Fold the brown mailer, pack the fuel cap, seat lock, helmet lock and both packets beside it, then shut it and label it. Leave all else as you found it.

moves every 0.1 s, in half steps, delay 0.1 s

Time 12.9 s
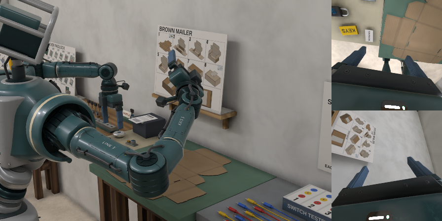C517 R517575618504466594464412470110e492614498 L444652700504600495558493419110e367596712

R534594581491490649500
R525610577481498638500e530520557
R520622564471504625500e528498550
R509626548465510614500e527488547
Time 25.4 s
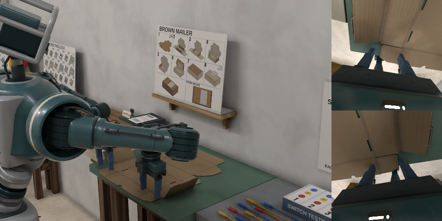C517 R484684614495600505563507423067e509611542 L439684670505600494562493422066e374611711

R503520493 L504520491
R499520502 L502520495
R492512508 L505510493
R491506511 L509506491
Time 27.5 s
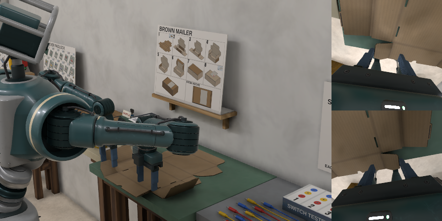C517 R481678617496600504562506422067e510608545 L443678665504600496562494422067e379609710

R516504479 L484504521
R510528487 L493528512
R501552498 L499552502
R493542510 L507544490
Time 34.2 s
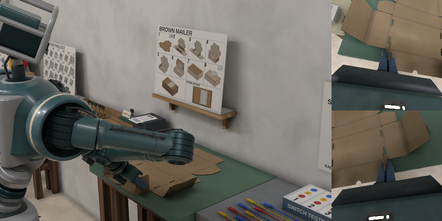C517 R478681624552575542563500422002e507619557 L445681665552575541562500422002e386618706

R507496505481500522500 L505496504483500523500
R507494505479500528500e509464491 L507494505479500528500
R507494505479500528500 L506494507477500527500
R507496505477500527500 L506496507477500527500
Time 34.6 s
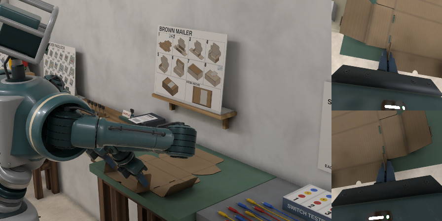C517 R479680625537588530563500422002e509613555 L447680666537588529562500422002e384612708

R507496505477500527500 L507496505479500528500
R507498505476500529500 L508496506479500528500e505476502
R508498508476500529500 L508498506477500527500e509478500
R508498508476500529500 L508498506477500527500
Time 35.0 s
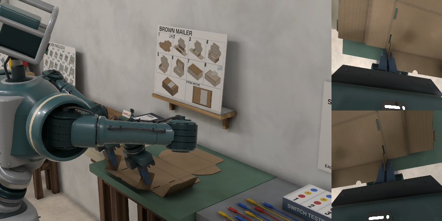C517 R481679626520597516563500422002e509610555 L448679667520597516562500421002e384608709

R506500507478500530500 L508500506479500528500
R507500505479502528500 L508500506479500528500
R507500505477500527500 L508500506477500527500
R507502505477500527500 L508502506477498527500
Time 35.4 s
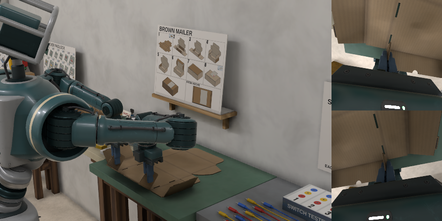C517 R482678627499600500563500422002e509609558 L450678668499600500562500421002e388607708

R507502505479500528500 L508504506479498528500
R507502505479500528500 L508504506479500528500
R508502508477500527500e489506539 L506504507479500528500
R508504508477500527500 L506506507479500528500
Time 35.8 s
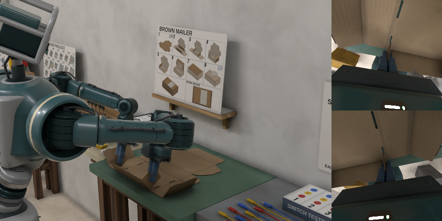C517 R484679629476595480563500422002e507611566 L452679670476595481562500421002e396610704

R508504506479500528500 L506506507479500528500
R507504505479502528500 L508508506479500528500
R508504506477500527500 L508508508480498526500
R507506505478500525500 L506508507480498526500
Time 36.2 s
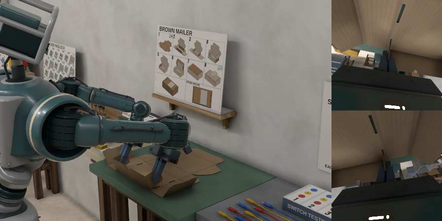C517 R486679630459585467562500422002e504614573 L453680671459585467562500421002e402614699

R505508504479500528500 L504510506480500526500
R507508505479500528500 L505510504479502528500
R507506505480500526500 L505510504482502527500
R503504503487500514500 L503506503489500515500
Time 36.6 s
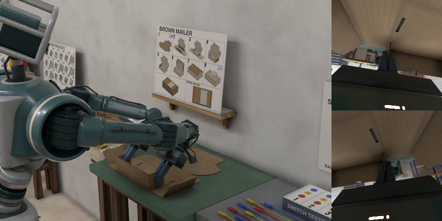C517 R487681631441566453563501422002e493622590 L454681672441566453562499421002e417621685

R499502502497500503520 L500504500498500504520
hold
hold
hold
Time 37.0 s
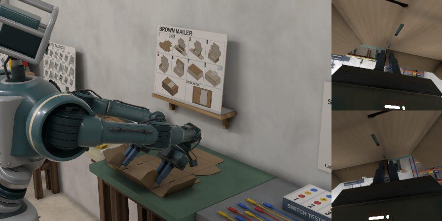C517 R487681631440564452563501422018e491622592 L454681672440565453562500421017e418622683

R504498502501500498510 L503498503501498498511
R521496516509500489500 L519494517509498489500
R540492529519502476510 L536490533519500476510
R550492531526502470500 L540492542525500469500e485458528
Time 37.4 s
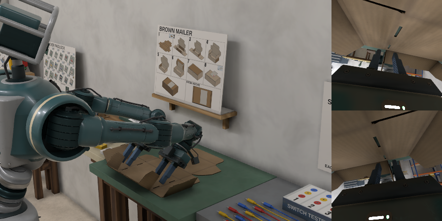C517 R490681633444570456563501422036e492621592 L457681674445570455562500422037e417621684

R551496527529500469508 L538496543524500465508
R553498523529502469500e532466457 L533498545524498465500
R553500519532502468508e536468453 L529500548525498463508
R552500516532502468500e534472447 L529500548524498460500
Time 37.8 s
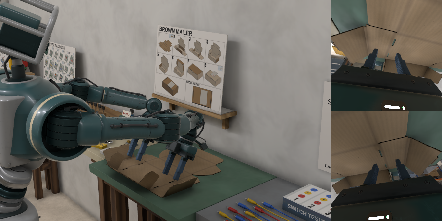C517 R503680639466591476562503422056e500613582 L466680685469591472562498422057e410612694

R549500517532502468508 L529502548523498462508
R551500518532502468500 L529500548525498463500
R552502516531502470503 L528502545524498465500
R548514515523502477500 L523516543517500472500
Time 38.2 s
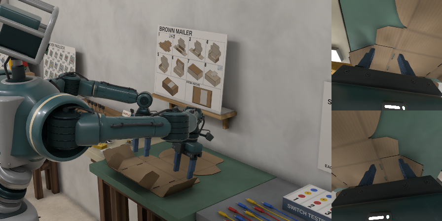C517 R514680643488599499562507422067e505609572 L472680696496599490562494422065e401608701

R541526511513500486500 L519528537510500483500
R524522506505500493500 L513522521
L504508506501500498505
R500500500 L500500500
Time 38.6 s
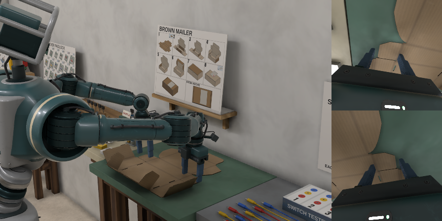C517 R520684645495600505563507422067e506611571 L475684701504600494562493422065e400610701

hold
L500500500502500501497
L500500500
hold
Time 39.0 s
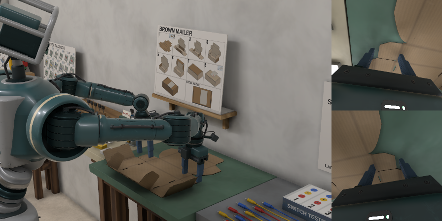C517 R520684645495600505562507422067e506611571 L475684701504600495562493422067e400610701

hold
hold
R499512497 L502514496
R499524497501502498500 L504524495498500499500
R497520501 L505518493
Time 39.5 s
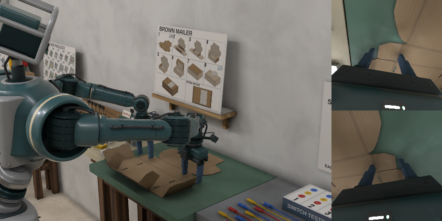C517 R519686644496600505562507422067e505612570 L475687700504600494562493422067e401612701

R495506507 L509506491e511496494
R491502511 L511506485
R493502512 L514504484
R494502508 L510504487
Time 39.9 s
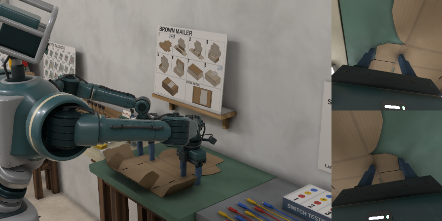C517 R518687646496600505562506422068e505612572 L476687699504600495562494422068e402611700

hold
hold
R498494505 L505496493
R497486507 L506488492
R494480508 L508480492
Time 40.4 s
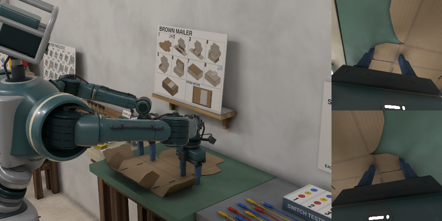C517 R518686646496600505562506422069e505612572 L477686698503600495562494422068e403611699

R491476509 L509476491
R491476511 L508476486
R489476515 L510478483
R486476518 L513478481
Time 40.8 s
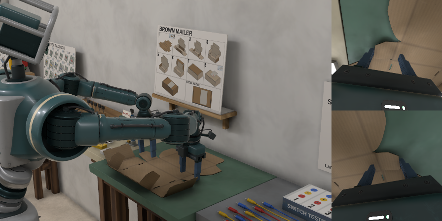C517 R518681647497600504562505421069e505610573 L478682698503600495562494422068e403608700

R486476518 L514478482
R495486507e502488501 L505488493
R507498490 L494498508
R516502479 L486502518
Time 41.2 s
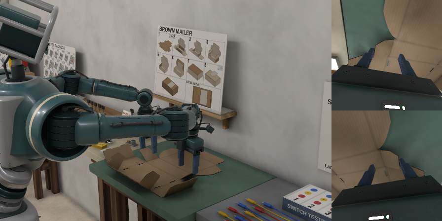C517 R517677648496600505562506422067e505607573 L479678697504600495562494422067e403607700

R519506478 L482504521
R511530485 L487530514
R504552495 L496554505
R495544507 L506544492
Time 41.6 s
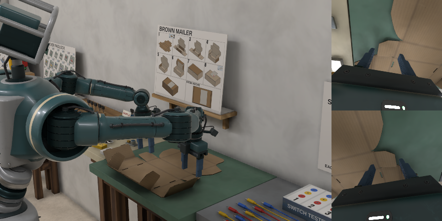C517 R520682644496600505562507422067e506611570 L476682700504600494562493422067e401611701

R487520514 L512518483
R487498514504500502500 L511496485499500497500e506494496
R491486509507500505500 L509486491495500496500e495492502
R491478511509500509500 L509476489491500491500e492492508
